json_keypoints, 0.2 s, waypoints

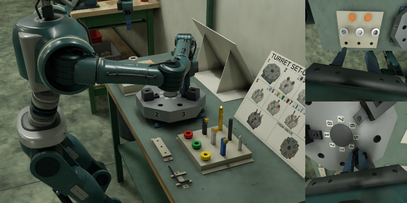R 506 -55 109, 0 0 -100, 95 30 0, 14. L 405 360 282, 0 0 -100, -22 -98 0, 54. Base. Camera -49 -1308 798, 28 84 -47, 94 -34 -4
{"right": {"points": [506.1, -54.7, 228.5, 489.8, -59.9, 108.6, 521.8, -49.8, 108.5]}, "left": {"points": [404.5, 360.2, 401.7, 396.8, 324.1, 281.7, 412.9, 396.1, 281.7]}, "base": [0.0, 0.0, 0.000]}

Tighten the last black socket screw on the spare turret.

{"right": {"points": [505.8, -54.6, 228.7, 494.2, -67.1, 108.7, 517.1, -42.6, 108.6]}, "left": {"points": [404.4, 360.2, 401.8, 396.7, 324.2, 281.8, 412.8, 396.1, 281.8]}, "base": [-0.2, 0.0, 0.000]}
